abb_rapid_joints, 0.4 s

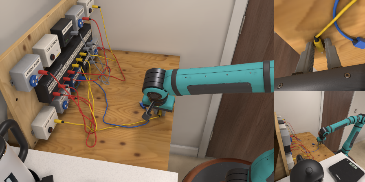R joints 31 -20 129 -23 71 96, 341 -266 17, -18 -33 -93, 87 -48 0, 21. Camera 555 428 738, -13 -75 -65, -98 18 -1
MoveAbsJ [31.2,-19.9,129.3,-23.2,71.1,95.6], vmax, fine, tool0;
g_MoveTo 21.4;

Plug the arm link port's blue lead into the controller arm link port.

g_MoveTo 0.4;
